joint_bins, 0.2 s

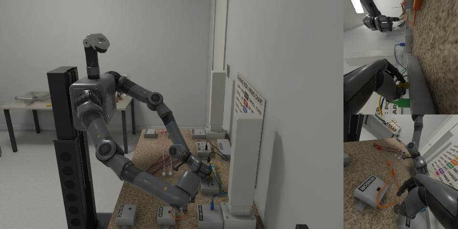R joints 30 53 -3 37 -96 99 64, 524 -472 75, 1 3 -100, 7 100 4, 11, tips 17 27 124, 25 66 125, 6 44 75, -13 40 66. L joints 74 4 -117 47 -46 -34 103, 653 -207 57, 87 -9 -49, -9 94 -32, 0, tips 16 -36 123, 25 -59 125, 6 -45 64, -14 -43 57. Torso joints 648. Base. Camera 496 -1399 808, -3 94 -34, 100 3 0

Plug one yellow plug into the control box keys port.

128 128 128 129 128 128 128 30 128 128 128 128 128 128 128 128 128 128 128 128 128 129 128 130 128 127 128 4 128 130 127 128 126 128 128 128 128 128 128 128 128 128 128 128
